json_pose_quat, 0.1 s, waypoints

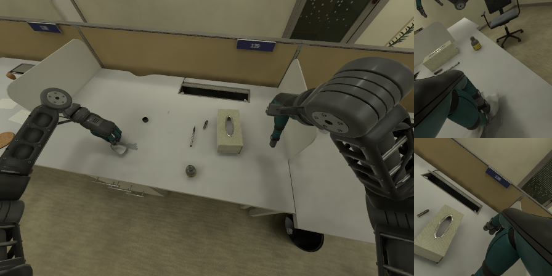R 495 -129 1001, 0 0 -100, 100 0 0, 96, tips 15 -12 123, 21 106 124, 4 106 125, -13 107 122. L 453 467 796, -7 0 -100, 0 100 0, 0, tips 15 -38 125, 21 -51 126, 3 -49 125, -12 -47 122. Base. Head 10 58. Camera 227 12 1320, 52 9 -85, 18 -98 0
{"right": {"position": [0.495, -0.129, 1.001], "rotation": [0.000, -0.707, -0.707, 0.000], "gripper": 0.096, "thumb": [0.015, -0.012, 0.123], "index": [0.021, 0.106, 0.124], "middle": [0.004, 0.106, 0.125], "ring": [-0.013, 0.107, 0.122]}, "left": {"position": [0.453, 0.467, 0.796], "rotation": [0.036, 0.001, -0.999, -0.001], "gripper": 0.000, "thumb": [0.015, -0.038, 0.125], "index": [0.021, -0.051, 0.126], "middle": [0.003, -0.049, 0.125], "ring": [-0.012, -0.047, 0.122]}, "base": [0.000, 0.000, 0.000], "head": [0.176, 1.019]}

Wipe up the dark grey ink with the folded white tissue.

{"left": {"position": [0.439, 0.455, 0.794], "rotation": [0.032, 0.002, -0.999, 0.000], "thumb": [0.016, -0.053, 0.120], "index": [0.020, -0.041, 0.122], "middle": [0.004, -0.045, 0.123]}}
